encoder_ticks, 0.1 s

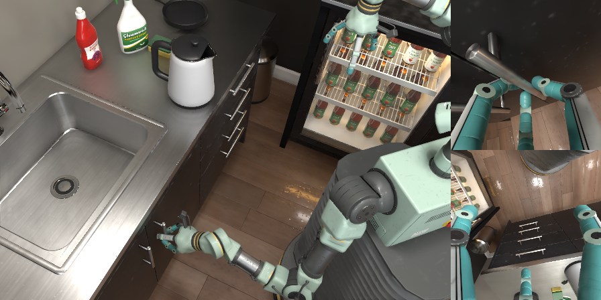R joints 133 1 -96 61 -99 134 103, 451 30 1134, 0 0 -100, 0 100 0, 142, tips 0 -82 147, 71 41 147, -71 41 147. L joints -17 16 52 105 35 -58 111, 281 680 607, 56 61 -56, 73 -68 -1, 17, tips 0 19 147, 13 -8 147, -14 -8 147. Torso joints 205. Camera -289 754 1921, 53 -25 -81, -34 -94 7
3559,2065,956,2745,917,3576,3225,142,0,-82,147,71,41,147,-71,41,147,1849,2229,2636,3246,2441,1390,3311,17,0,19,147,13,-8,147,-14,-8,147,205

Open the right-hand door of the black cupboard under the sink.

3559,2065,955,2745,917,3576,3225,142,0,-82,147,71,41,147,-71,41,147,1849,2229,2636,3247,2441,1390,3311,10,0,18,147,8,-5,147,-9,-5,147,205
